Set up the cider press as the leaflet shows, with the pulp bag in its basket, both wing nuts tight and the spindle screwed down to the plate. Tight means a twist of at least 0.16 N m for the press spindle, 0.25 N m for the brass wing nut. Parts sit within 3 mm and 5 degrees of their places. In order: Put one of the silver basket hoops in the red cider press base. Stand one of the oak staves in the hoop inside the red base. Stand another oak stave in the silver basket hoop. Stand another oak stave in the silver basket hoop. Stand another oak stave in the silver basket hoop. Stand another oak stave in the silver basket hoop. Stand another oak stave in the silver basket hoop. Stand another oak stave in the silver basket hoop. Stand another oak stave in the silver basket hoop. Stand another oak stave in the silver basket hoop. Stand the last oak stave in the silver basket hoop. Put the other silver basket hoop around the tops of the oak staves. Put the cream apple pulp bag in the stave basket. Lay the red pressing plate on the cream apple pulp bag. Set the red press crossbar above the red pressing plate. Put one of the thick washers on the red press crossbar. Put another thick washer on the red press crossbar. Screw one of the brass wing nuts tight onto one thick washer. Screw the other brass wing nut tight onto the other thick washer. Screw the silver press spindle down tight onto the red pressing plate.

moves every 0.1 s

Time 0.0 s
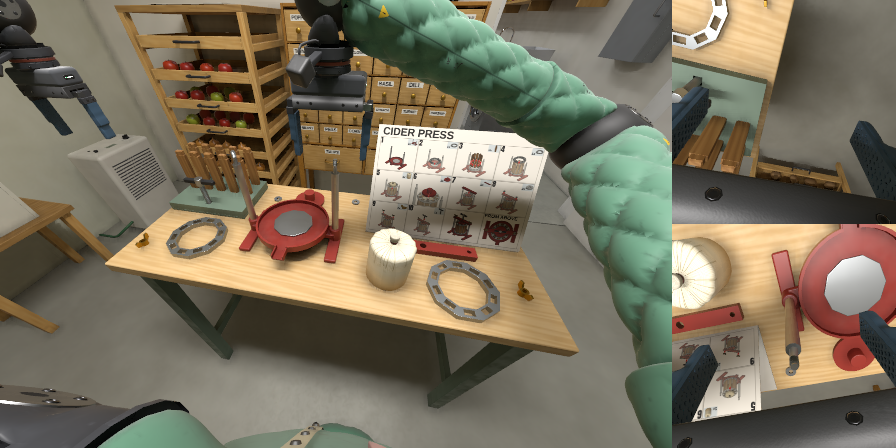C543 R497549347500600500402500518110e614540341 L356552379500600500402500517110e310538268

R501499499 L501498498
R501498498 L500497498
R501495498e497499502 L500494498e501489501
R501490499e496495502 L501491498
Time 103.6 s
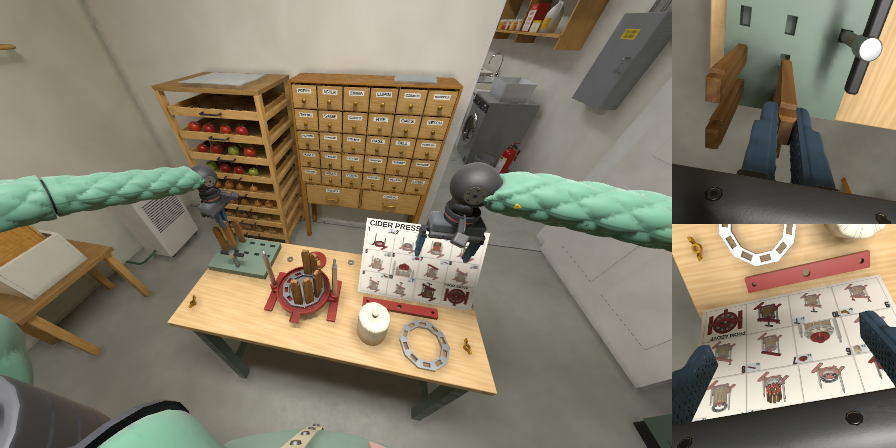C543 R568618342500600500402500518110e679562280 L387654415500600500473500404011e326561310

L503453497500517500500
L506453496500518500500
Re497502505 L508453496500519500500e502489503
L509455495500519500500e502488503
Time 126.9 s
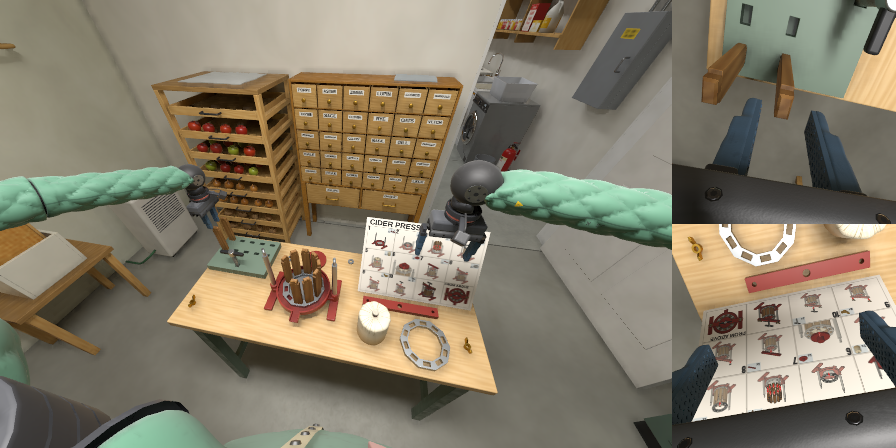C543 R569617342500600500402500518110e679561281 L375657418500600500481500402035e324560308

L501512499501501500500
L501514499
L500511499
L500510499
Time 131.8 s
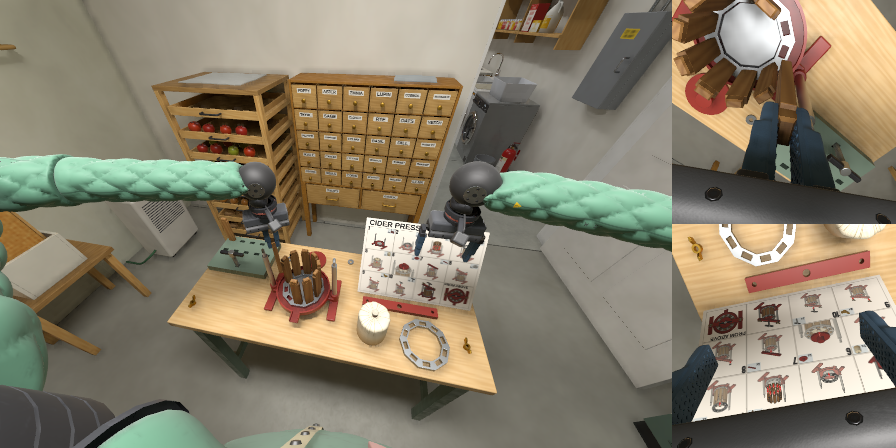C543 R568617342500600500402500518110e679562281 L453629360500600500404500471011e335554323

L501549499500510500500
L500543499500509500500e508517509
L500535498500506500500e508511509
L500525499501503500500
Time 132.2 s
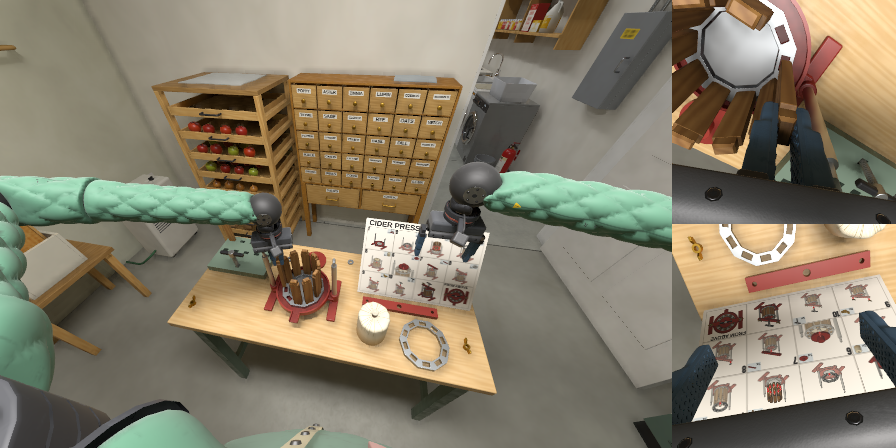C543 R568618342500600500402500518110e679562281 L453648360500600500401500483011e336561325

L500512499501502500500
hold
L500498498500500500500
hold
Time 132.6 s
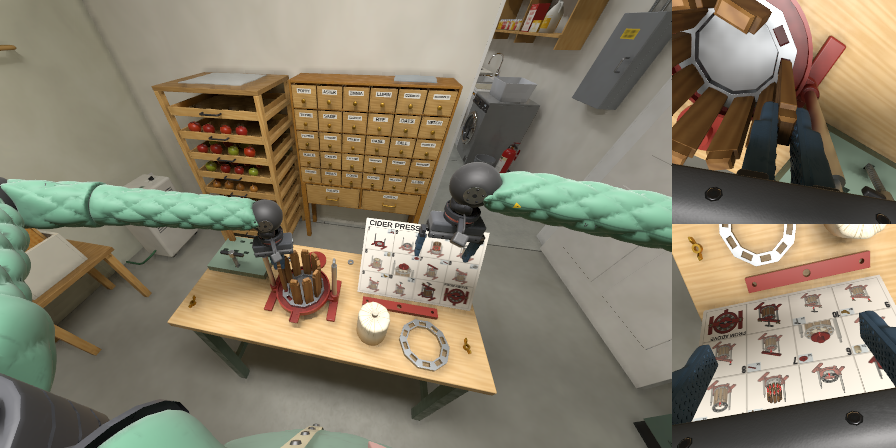C543 R568618342500600500402500518110e679562281 L453653360500600500401500485011e337563326

L501498499
hold
L501500499
L500504499
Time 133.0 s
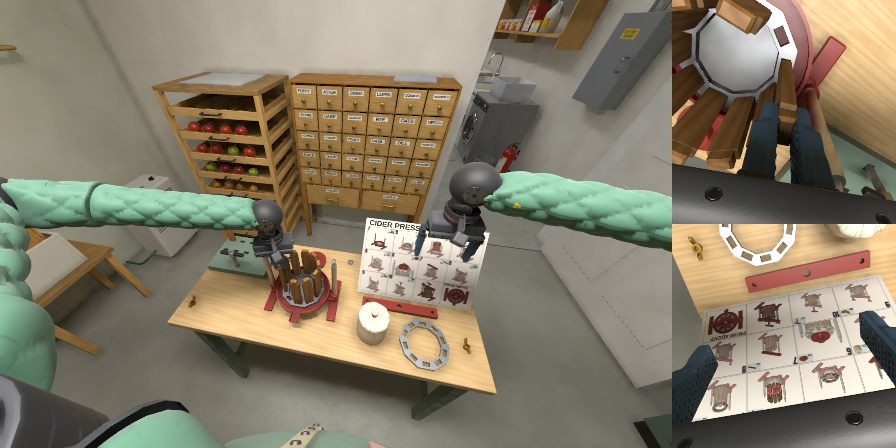C543 R568618342500600500402500518110e679562281 L453653360500600500401500485011e337563326

L500507499
L500508499
L500509499
L500509499
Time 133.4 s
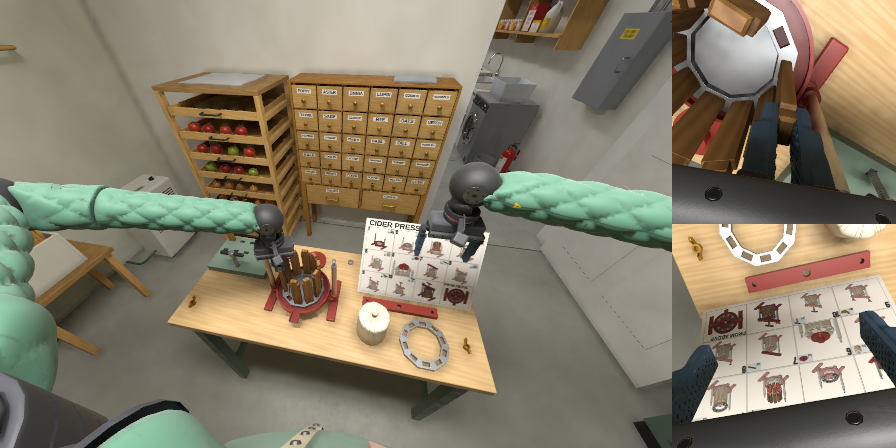C543 R568618342500600500402500518110e679562281 L453657361500600500401500485011e337564326

L500506499
L501502499
hold
hold
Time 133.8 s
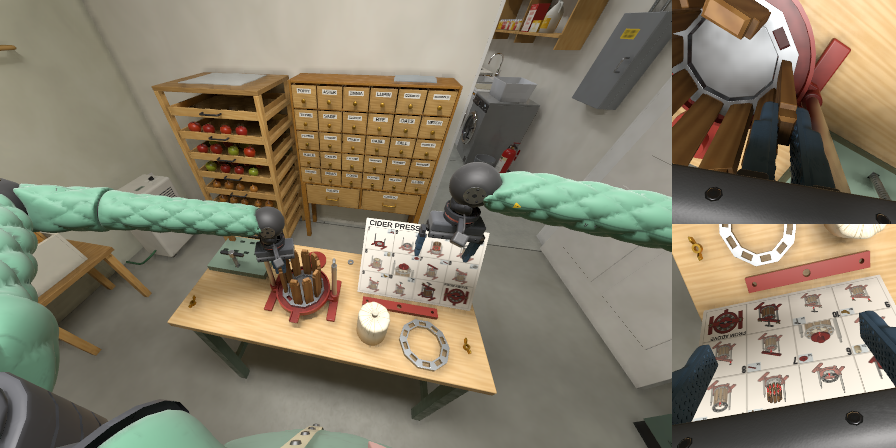C543 R568618342500600500402500518110e679562281 L453659361500600500401500485011e338565327

hold
L500499499500500500521
hold
hold
hold
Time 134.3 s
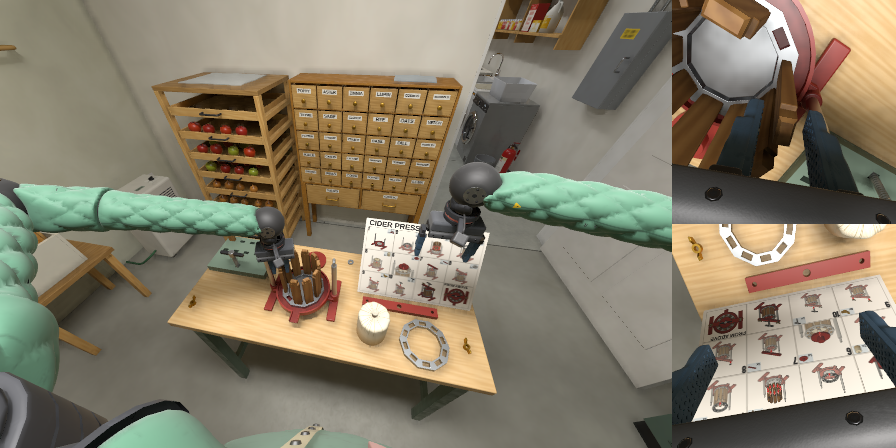C543 R568618342500600500402500518110e679562281 L453659361500600500401500485032e338565327

L500490498
L500475498
L499460500e496483498
L498450501500499500500e496480497
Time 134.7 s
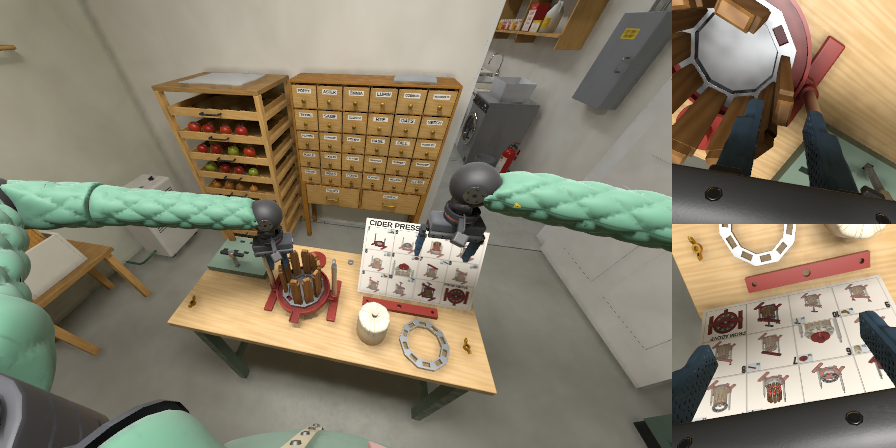C543 R568618342500600500402500518110e679562281 L453650361500600500401500485032e336562325

L491451508500495500500e494483493
L480462518500490500500e489489488
L470477528500486500500e490494486
L463495533500484500500e490499486
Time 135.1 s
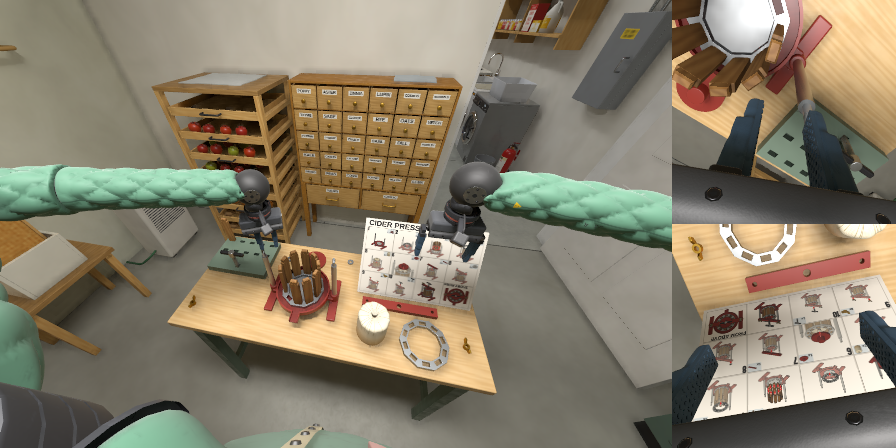C543 R568617342500600500402500518110e678562281 L445634368500600501404500472032e331556319

L462508535500483500500e493502490
L462512535500482500500e495504493
L462513535500482500505e497505495
L462513534500482501500e499506498
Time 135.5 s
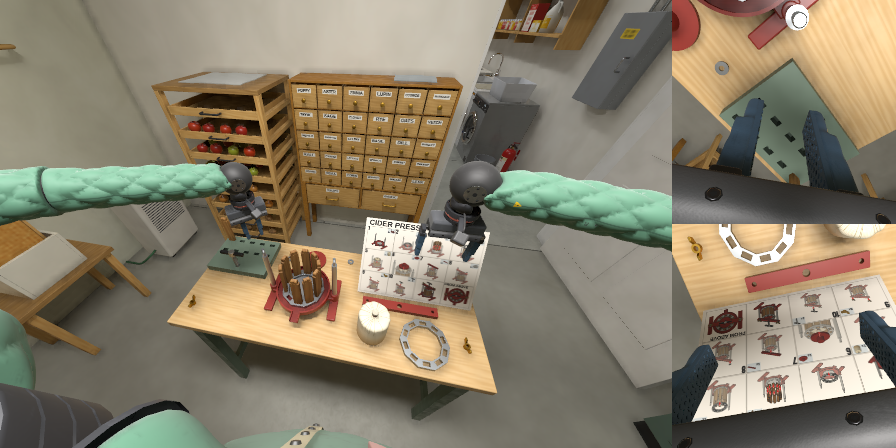C543 R568617342500600500402500518110e679562281 L431637382501600500413500451032e327556313

L462513534501482501500e501505501
L463513534501483500500e502504503
L463512535501483500500e504503506
L462512535501482501500
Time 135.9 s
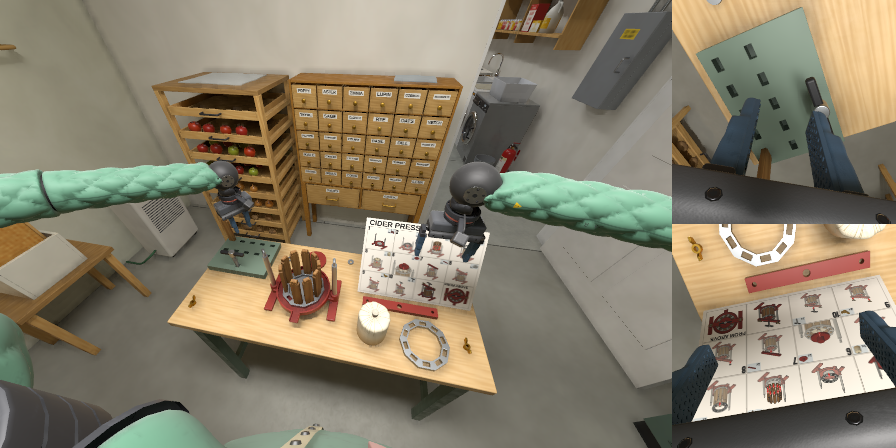C543 R568617342500600500402500518110e679562281 L412645399501600500431500428037e326558311

L462512535501482501500
L462513535500482500500
L463512535500482500503
L464512534501483501500e511504516
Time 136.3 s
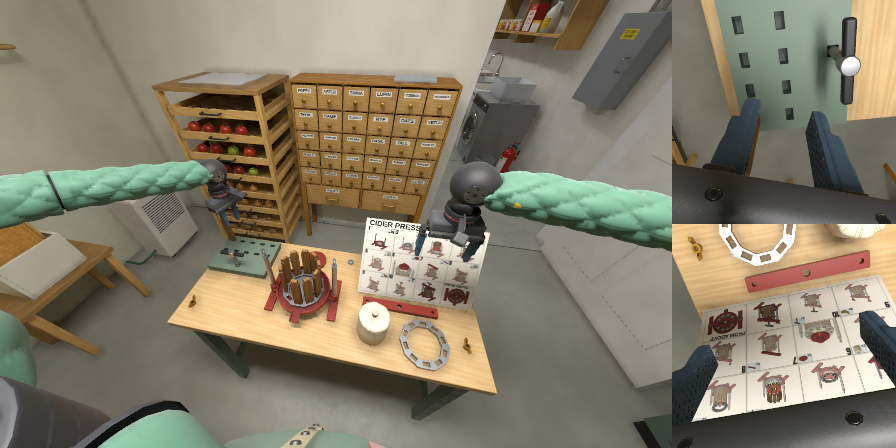C543 R568617342500600500402500518110e679562281 L396651415500600499452500412040e328560313

L464512534501483501495e512504517
Re497500504 L467510531501484500500e513506519
L472508526501486500496e513507517
L479505520501490501500e513504517
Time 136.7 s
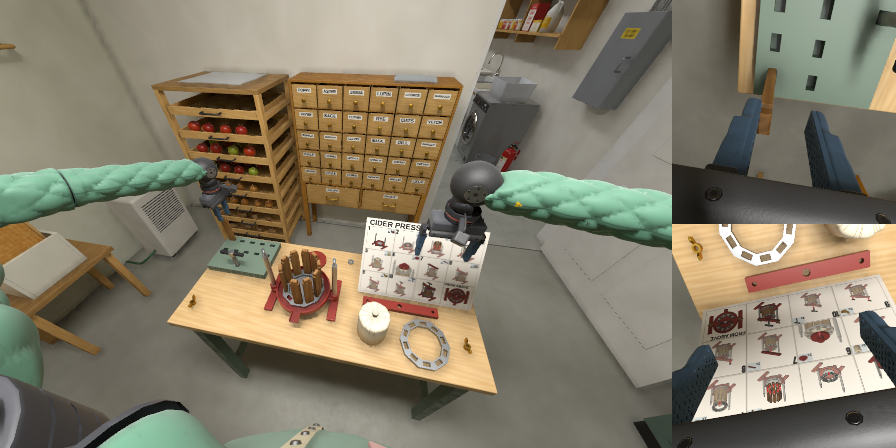C543 R568617342500600500402500518110e679562281 L381657429501600500475500403035e331562317

L486504511501494501500
L495500505
L500498500500499500500
hold
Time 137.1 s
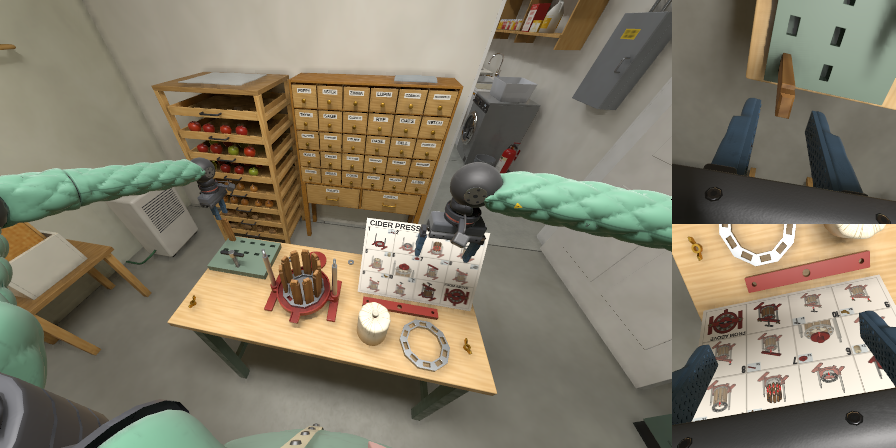C543 R568618341500600500402500518110e679562280 L377658432500600500480500402036e332563319

hold
hold
hold
L501505499
L501511499
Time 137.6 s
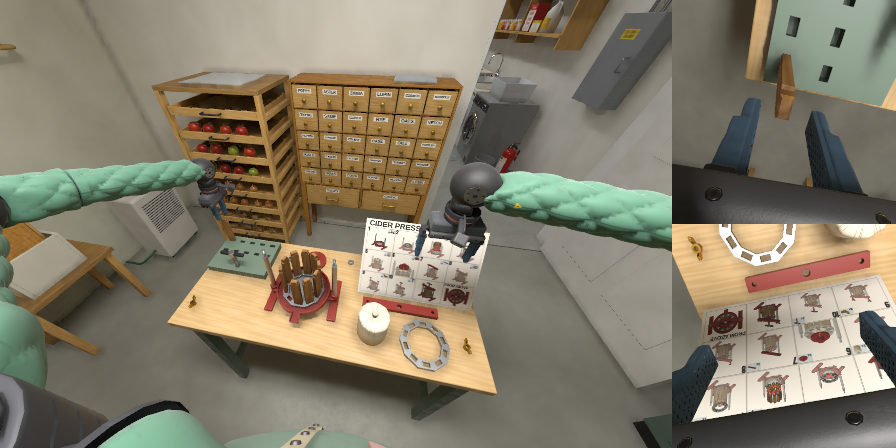C543 R568618342500600500402500518110e679562281 L377659432500600500480500402036e332563320

L501513499
L501512499
L501511498
L500508498
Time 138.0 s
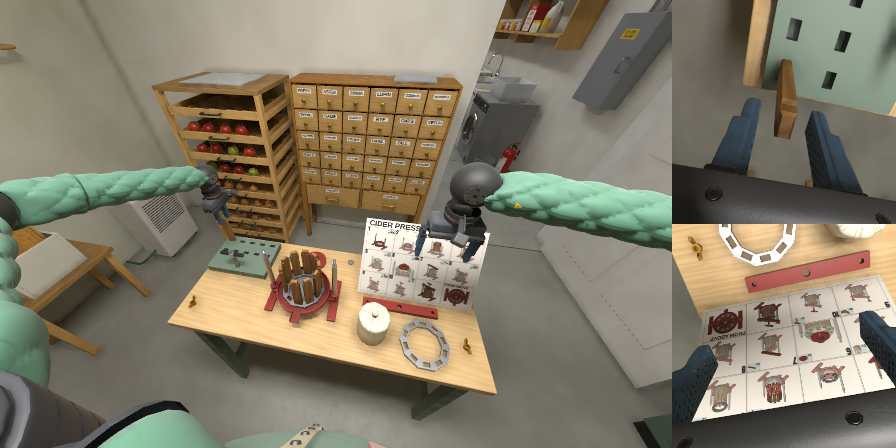C543 R568618342500600500402500518110e679562281 L378665432500600500480500402036e334565321

L500504498
hold
hold
L501498499501500500464
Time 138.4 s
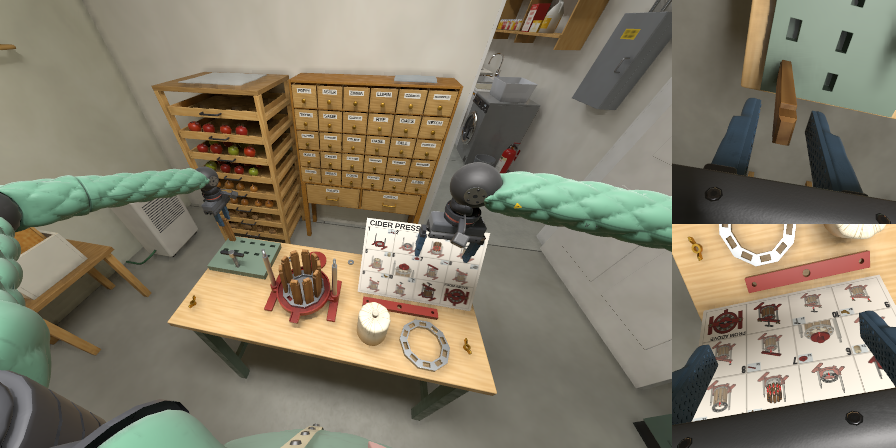C543 R568618342500600500402500518110e679562281 L378667432500600500480500402036e334566321

hold
hold
hold
hold
hold
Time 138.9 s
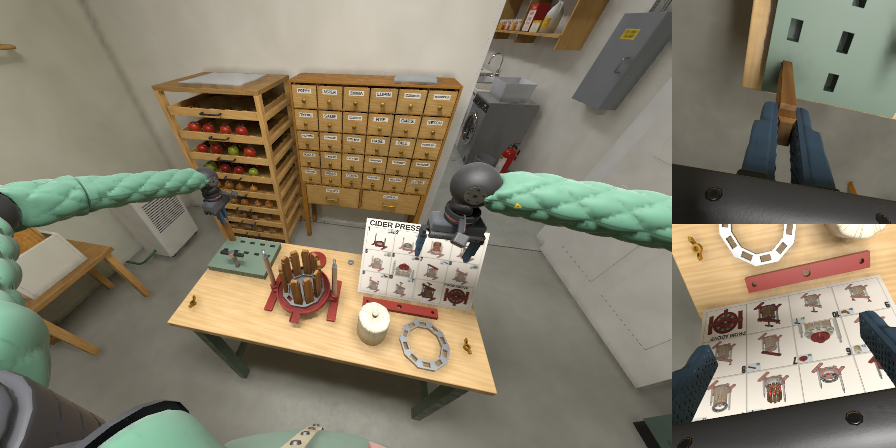C543 R568618342500600500402500518110e679562281 L378667432500600501480501402011e334566321

L501493499
L501483499
L500477498
L500477498
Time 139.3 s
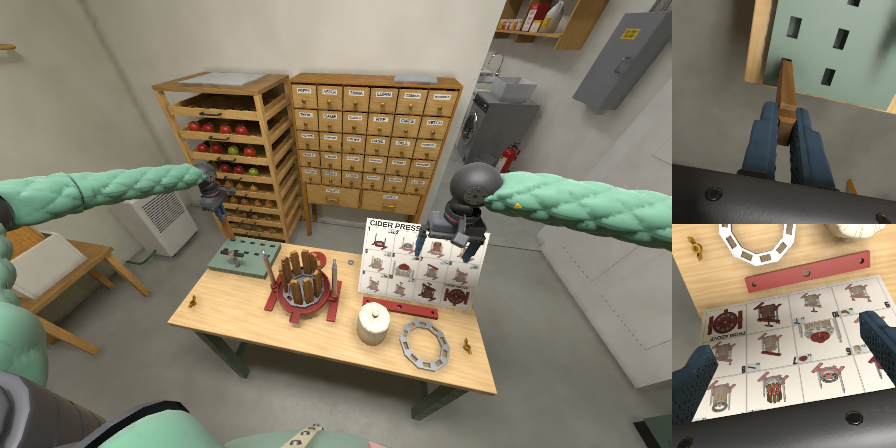C543 R568618341500600500402500518110e679562280 L377662432500600501480501402011e332565319

L501483499e505494507
Le507497510
L502497499
hold
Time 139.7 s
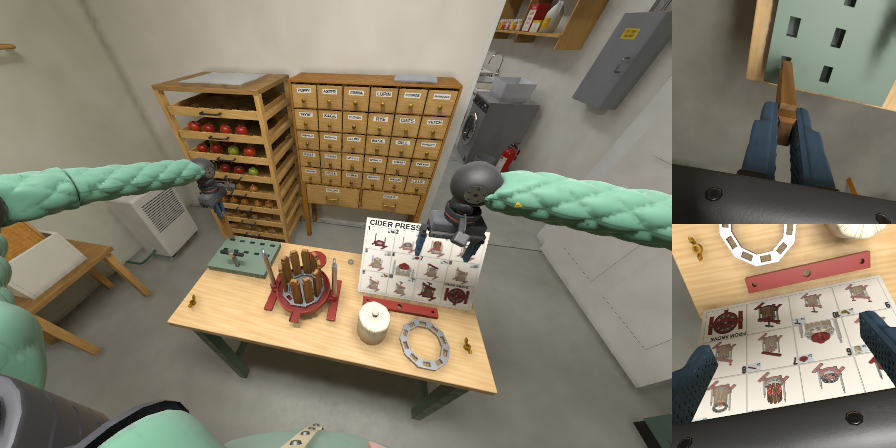C543 R568617342500600500402500518110e679561281 L377658432500600501480501402011e332562319

hold
L510488489500502500500
L521478478500504500500
L528470470500506500500
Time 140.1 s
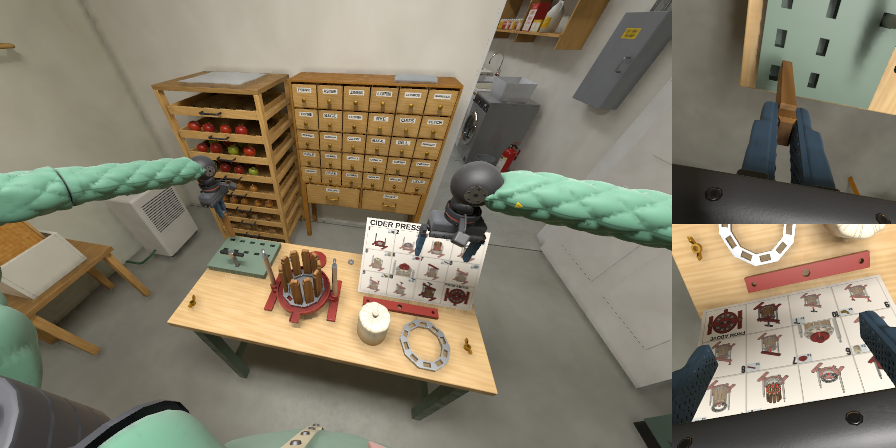C543 R569617341500600500402500518110e679561280 L383652426500600501476501403011e330561316

L531468468499507500500
L533468467499507500500
L533468468499507500500
L533467468500507500500e498491498
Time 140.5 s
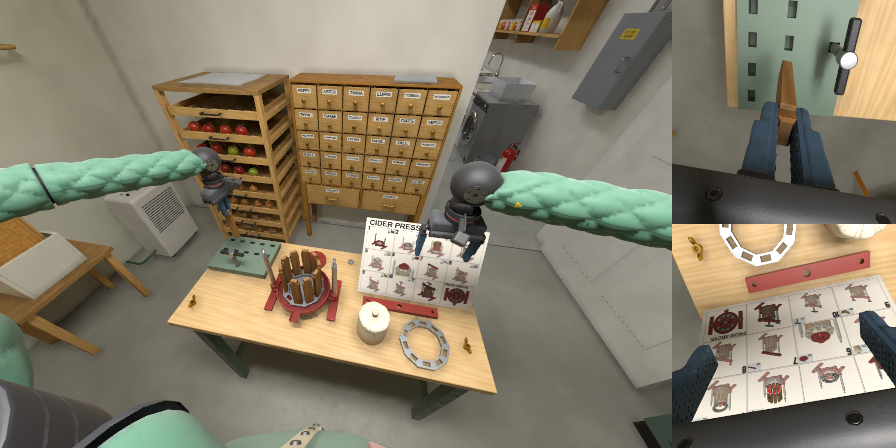C543 R568617342500600500402500518110e679562281 L395641415500600501468501405011e326558311

L533467467500507500500e499491497
L533468467499507500500e500492500
L534468466499507500500
L534466466499507500500
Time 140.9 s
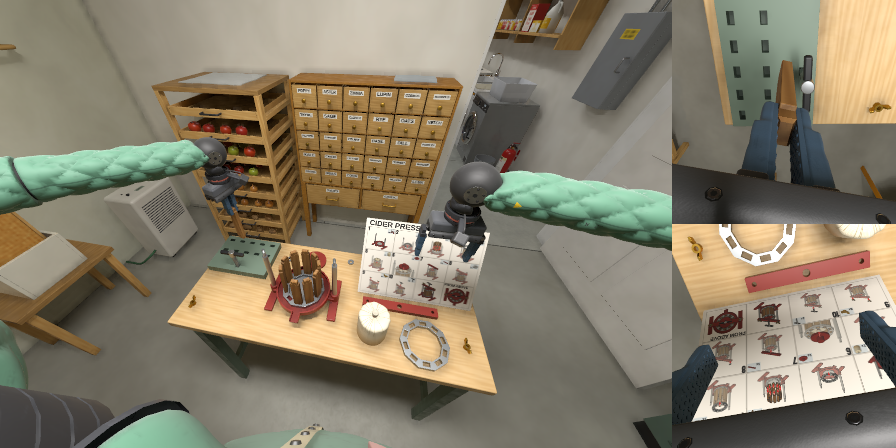C543 R568617342500600500402500518110e679562281 L411626399500600501457501410011e324554308

L532467467499506500500
L533467468500507499500
L533468467500507499500
L533468467499507500500e507489511
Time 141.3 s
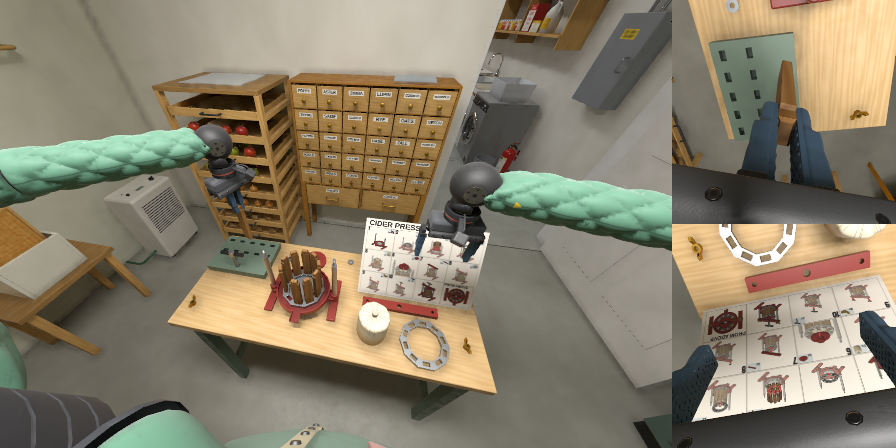C543 R568617342500600500402500518110e679562281 L424613385500600501448501415011e324552307

L534468467499507500500
L534469467499507500500
L536472464499507500500
L537477463500508500500
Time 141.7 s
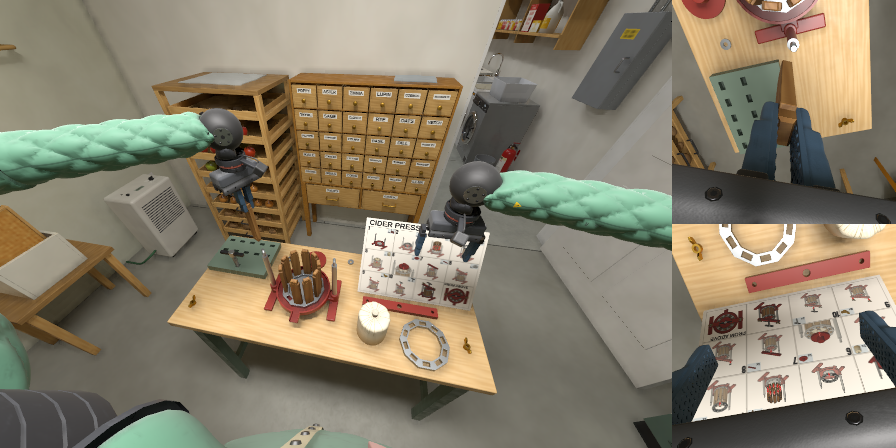C543 R568617342500600500402500518110e679562281 L438601371500600500439500421011e326547311

L537486463500508500500e515490521
L538500463500508500500
L535516465499507500500
L528533472499506499500
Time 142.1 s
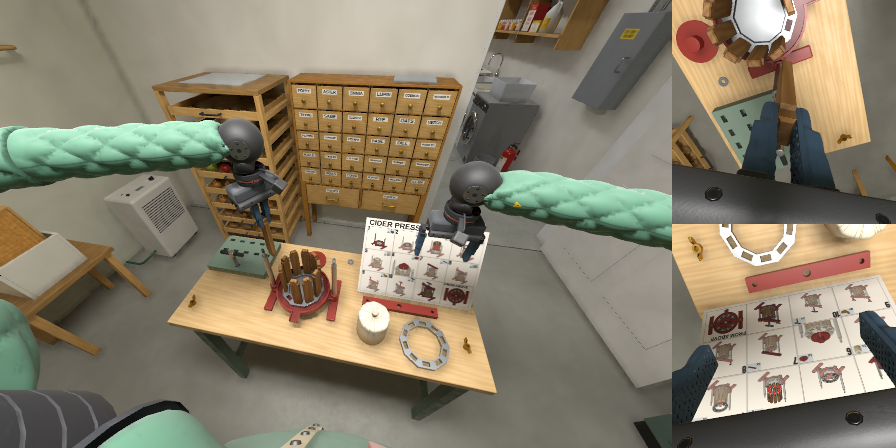C543 R568617342500600500402500518110e678562282 L453604357500600500431500428011e332545319

L519543481500504499500
L511549488500502500500e512516516
L506552493500501500500e509516513
L503552496
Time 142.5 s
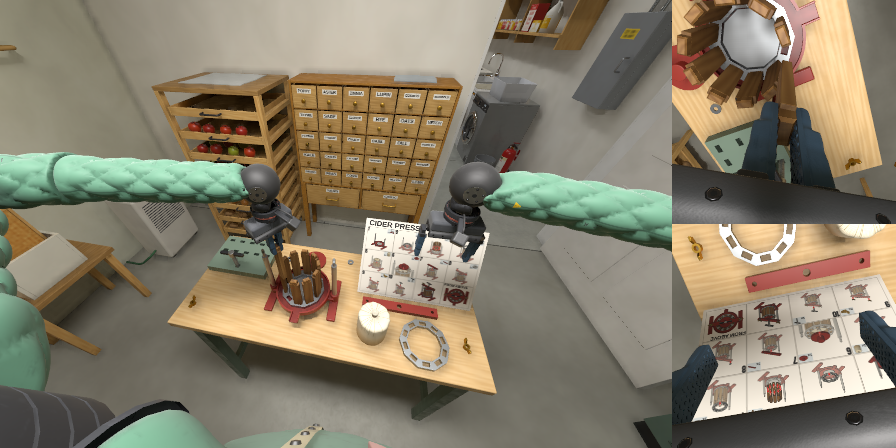C543 R568618342500600500402500518110e679562281 L458626352500600500428500430011e336552325

L501552497
L500550498
L500546499e507519508
L500536499e507512508
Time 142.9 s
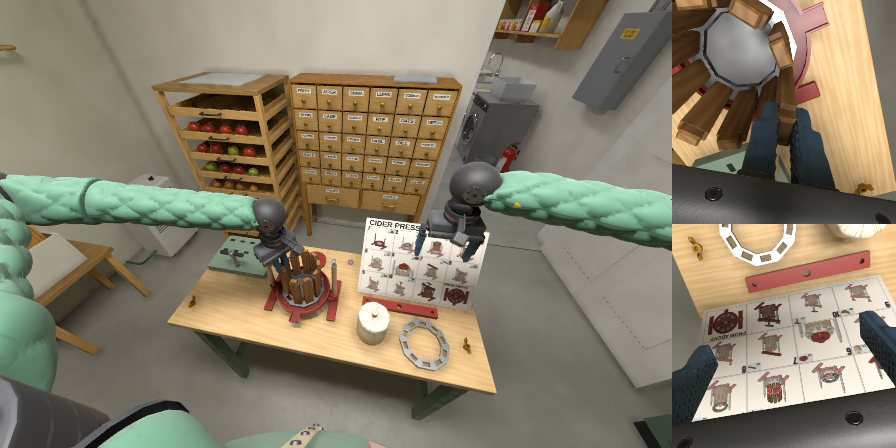C543 R568617342500600500402500518110e679562281 L458645352500600500428500430011e338561327

L500524499e506511506
L500512499e504508504
Le502503503
hold
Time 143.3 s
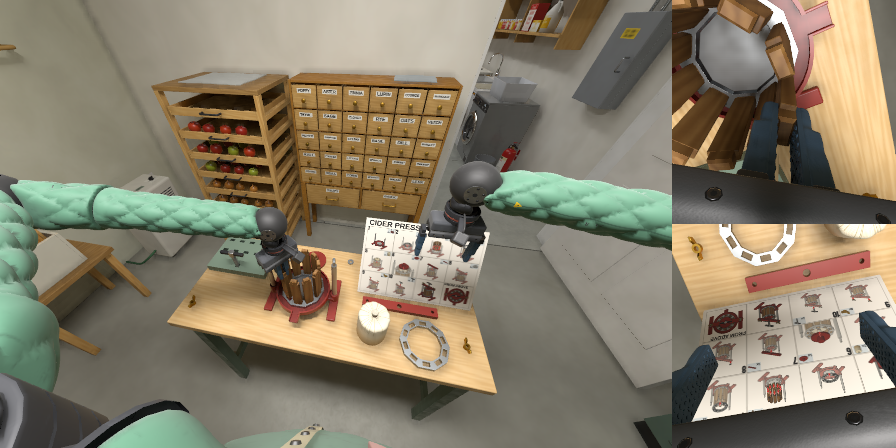C543 R568617342500600500402500518110e679562281 L458652352500600500428500430011e338564328

hold
L500502499
L500506499
L501508498
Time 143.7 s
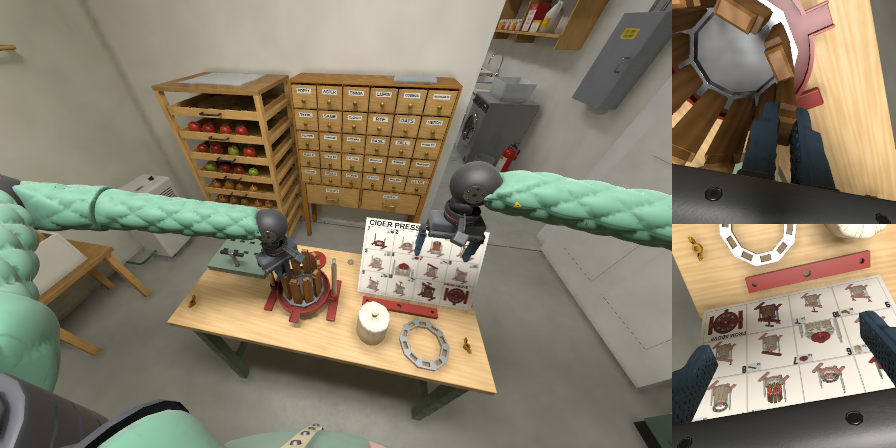C543 R568617342500600500402500518110e679562281 L458654352500600500428500430011e339564328

L501508498
L500509499
L500508499
L500504499
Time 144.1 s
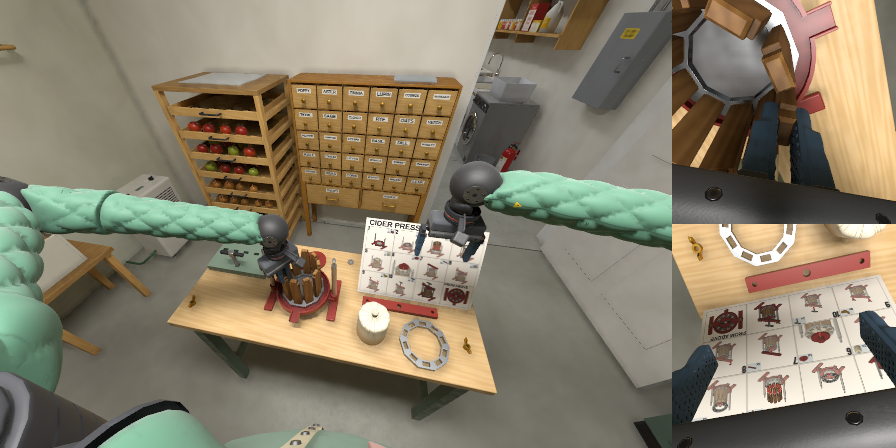C543 R568617342500600500402500518110e679562281 L458658352500600500428500430011e339566328

hold
hold
L500500499500500500521
hold
